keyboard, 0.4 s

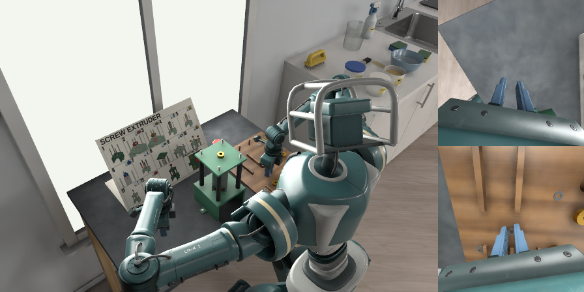R 231 1078 1008, -1 100 0, 57 0 82, 15. L -164 1006 675, -1 100 1, -13 -1 99, 22. Base. Camera 1090, 1 68 73, 100 -2 0

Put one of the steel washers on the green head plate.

R> r25 x7
